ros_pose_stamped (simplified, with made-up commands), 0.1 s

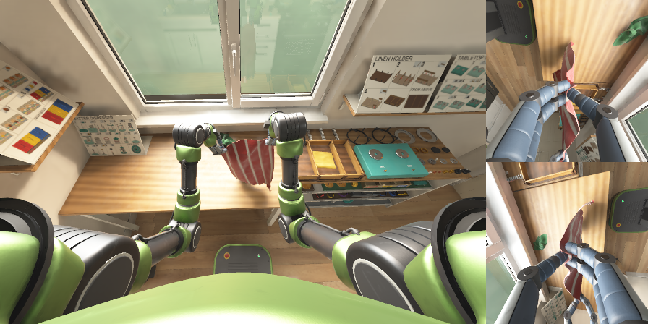R 546 -113 1284, 24 7 -97, -97 1 -24, 0, tips 0 -5 146, 12 6 147, -12 5 147. L 535 93 1229, 10 -35 -93, 99 5 9, 0, tips 0 6 146, 12 -4 147, -12 -3 148. Base. Head 0 58. Camera 103 0 1816, 53 0 -85, 0 -100 0
right_pose: {position: {x: 0.5458, y: -0.1132, z: 1.2836}, orientation: {x: -0.702, y: 0.701, z: -0.058, w: 0.111}}
right_gripper: {position: 0.0000}
right_thumb: {thumb_x: 0.0000, thumb_y: -0.0051, thumb_z: 0.1459}
right_index: {index_x: 0.0115, index_y: 0.0060, index_z: 0.1474}
right_middle: {middle_x: -0.0115, middle_y: 0.0048, middle_z: 0.1471}
left_pose: {position: {x: 0.5354, y: 0.0926, z: 1.2289}, orientation: {x: 0.684, y: 0.705, z: -0.093, w: 0.161}}
left_gripper: {position: 0.0000}
left_thumb: {thumb_x: 0.0000, thumb_y: 0.0061, thumb_z: 0.1456}
left_index: {index_x: 0.0115, index_y: -0.0043, index_z: 0.1471}
left_middle: {middle_x: -0.0115, middle_y: -0.0030, middle_z: 0.1477}
base: {forward: 0.0000, left: 0.0000, turn_left: 0.000}
head: {pan: -0.001, tilt: 1.013}

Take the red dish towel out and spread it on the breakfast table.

right_pose: {position: {x: 0.5386, y: -0.1172, z: 1.2778}, orientation: {x: -0.707, y: 0.700, z: -0.042, w: 0.089}}
right_thumb: {thumb_x: 0.0000, thumb_y: 0.0260, thumb_z: 0.1247}
right_index: {index_x: 0.0115, index_y: -0.0195, index_z: 0.1329}
right_middle: {middle_x: -0.0115, middle_y: -0.0197, middle_z: 0.1328}
left_pose: {position: {x: 0.5350, y: 0.1002, z: 1.2518}, orientation: {x: 0.692, y: 0.711, z: -0.031, w: 0.119}}
left_thumb: {thumb_x: 0.0000, thumb_y: -0.0059, thumb_z: 0.1397}
left_index: {index_x: 0.0115, index_y: 0.0055, index_z: 0.1426}
left_middle: {middle_x: -0.0115, middle_y: 0.0082, middle_z: 0.1422}
base: {forward: 0.0001, left: -0.0001, turn_left: 0.000}
